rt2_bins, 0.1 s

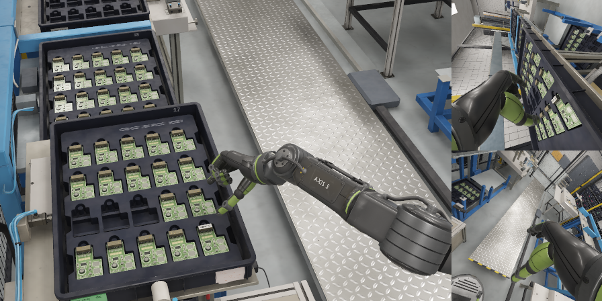R 361 22 268, 0 0 -100, 100 0 0, 96, tips 15 -12 123, 21 106 124, 4 106 125, -13 107 122, -28 104 102. L 390 702 131, 5 69 -72, -100 0 -7, 51, tips 15 -1 125, 15 -92 126, 7 -43 74, -10 -40 66, -22 -39 59. Camera -582 899 1018, 77 -17 -61, -23 -97 -1

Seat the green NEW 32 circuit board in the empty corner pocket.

0 128 128 128 128 128 128 0 128 128 128 128 128 128 128 128 128 128 128 128 128 128 128 128 126 133 127 128 127 88 128 129 127 128 127 127 128 128 128 128 128 128 128 128 128
